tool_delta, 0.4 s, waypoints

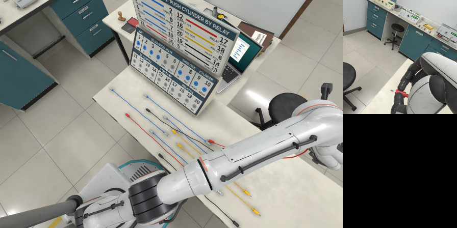R 469 585 112, 12 97 21, 88 0 -48, 0, tips 25 52 155, 26 79 156, 9 65 89, -15 61 79, -31 60 72. Base. Camera 892, -4 93 36, 100 5 0

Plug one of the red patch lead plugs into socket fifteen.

R518467476506499475500t502516492i503485492m500500500r500500499l500501499 B500500500
